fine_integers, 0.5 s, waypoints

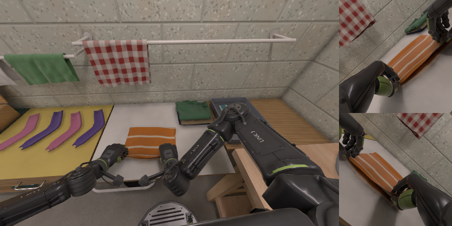R 355 -19 36, 29 2 -96, 95 7 29, 0, tips 16 43 122, 21 58 125, 4 55 125, -13 55 122, -28 57 109. L 385 177 30, 28 -10 -96, -90 32 -30, 0, tips 16 -44 122, 21 -57 125, 4 -56 124, -13 -53 121, -27 -55 110. Base. Head -8 45. Camera 103 -10 587, 70 -10 -71, -14 -99 0
35531,-1865,3608,19850,21444,3150,0,1586,4253,12242,2140,5756,12511,413,5549,12463,-1266,5461,12163,-2753,5660,10943,38516,17747,2999,-16998,24042,-3619,0,1593,-4405,12187,2099,-5750,12529,413,-5569,12431,-1257,-5302,12147,-2714,-5492,10951,0,0,0,-1393,7853

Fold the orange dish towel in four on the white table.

34203,-3011,3322,19856,21440,3125,3097,1490,2390,12444,2098,6982,12550,411,6997,12564,-1266,7017,12162,-2748,7213,10949,37388,18038,2859,-16995,24038,-3607,3080,1501,-2418,12406,2090,-6976,12508,419,-6938,12512,-1259,-6879,12141,-2739,-6959,10951,0,-5,-3,-1422,7862
